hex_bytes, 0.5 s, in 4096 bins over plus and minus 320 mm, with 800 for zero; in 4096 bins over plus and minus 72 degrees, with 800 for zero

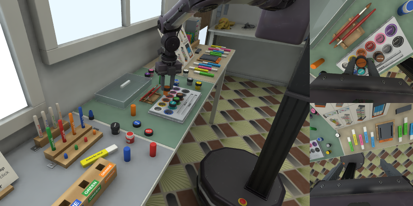R 397 171 1297, 0 100 0, 55 0 83, 110. L 73 441 867, 0 100 -1, 95 0 32, 33. Base. Camera 529, 2 52 85, 100 -4 0

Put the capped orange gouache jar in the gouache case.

8008018008008008000008018048B280680C800C8E800800800
